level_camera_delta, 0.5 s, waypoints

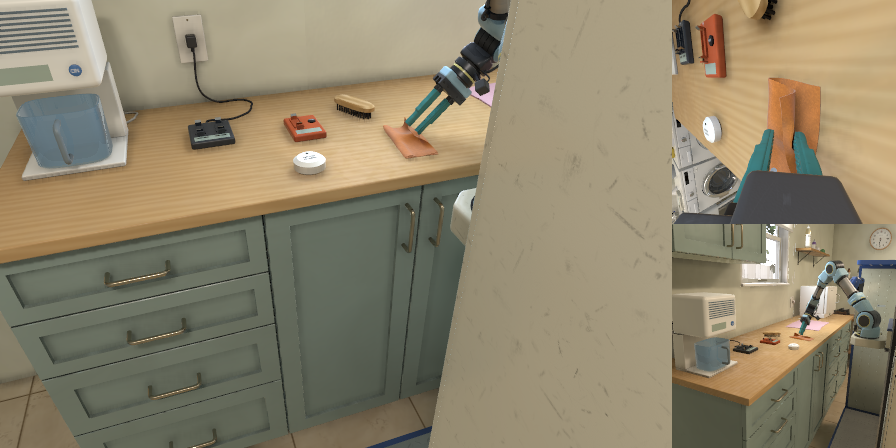R 181 442 1035, -67 72 -17, 70 70 16, 23. Camera 1375, -1 57 82, 100 1 0

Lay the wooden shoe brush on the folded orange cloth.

R502466502509499467557
